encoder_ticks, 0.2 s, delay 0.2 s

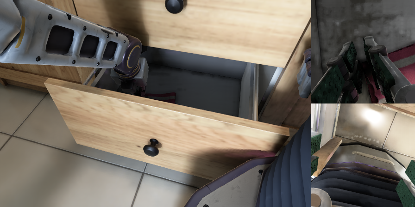R joints 27 16 -73 97 30 -90 72, 347 53 346, 0 0 -100, 0 -100 0, 112. L joints 2 36 -31 59 32 -24 21, 475 462 134, 45 4 -89, 14 -99 2, 15. Torso joints 35. Camera 26 261 616, 62 21 -75, 29 -96 -2
2354,2226,1213,3153,2390,1020,2864,112,2073,2459,1698,2724,2416,1775,2291,15,35

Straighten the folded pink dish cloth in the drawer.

2354,2226,1213,3153,2390,1019,2864,112,2055,2458,1714,2743,2379,1775,2313,15,35
